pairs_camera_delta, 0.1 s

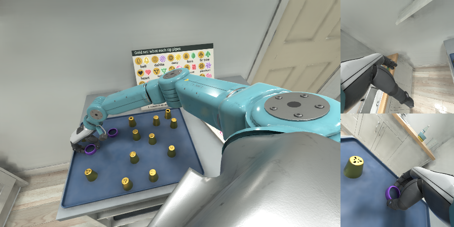R -339 146 641, 0 69 72, -98 16 -15, 41, tips 15 17 124, 21 73 125, 4 71 126. L -506 -35 4, 0 70 72, 79 44 -43, 96, tips 15 12 123, 21 -106 124, 4 -106 125. Base. Head -52 46. Camera 1405, 0 -69 -72

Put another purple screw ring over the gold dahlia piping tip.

R: position x=+0 y=+0 z=+0 grip=-17 thumb thumb_x=+1 thumb_y=+20 thumb_z=-4 index index_x=+0 index_y=-12 index_z=-2 middle middle_x=+0 middle_y=-5 middle_z=-2 | base forward=+0 left=+0 turn_left=+0.0
